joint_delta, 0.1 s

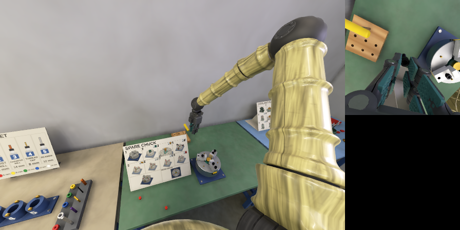R joints 142 36 2 108 131 39 105, 679 -451 235, 1 1 -100, -100 -5 -1, 15. Torso joints 787. Base. Camera 131 -38 833, 76 -33 -57, -40 -92 0

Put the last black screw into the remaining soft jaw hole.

R550475439594492443584485 T501 B500500500
